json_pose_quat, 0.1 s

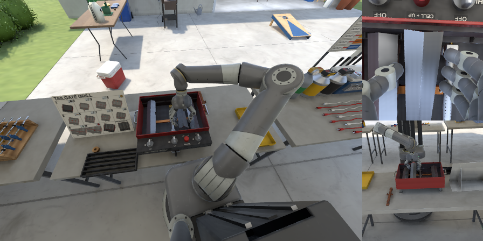R 430 16 153, -32 5 -95, 14 99 0, 62, tips 0 -44 176, 30 41 178, 0 41 178, -30 41 178. Base. Head -15 55. Camera 10 137 775, 55 -15 -82, -26 -97 0
{"arm": {"position": [0.430, 0.016, 0.153], "rotation": [0.162, -0.069, -0.984, -0.013], "gripper": 0.062, "thumb": [0.000, -0.044, 0.176], "index": [0.030, 0.041, 0.178], "middle": [0.000, 0.041, 0.178], "ring": [-0.030, 0.041, 0.178]}, "base": [0.000, 0.000, 0.000], "head": [-0.263, 0.960]}

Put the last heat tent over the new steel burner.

{"arm": {"position": [0.428, 0.015, 0.147], "gripper": 0.063}, "base": [0.000, 0.000, -0.001], "head": [-0.265, 0.959]}
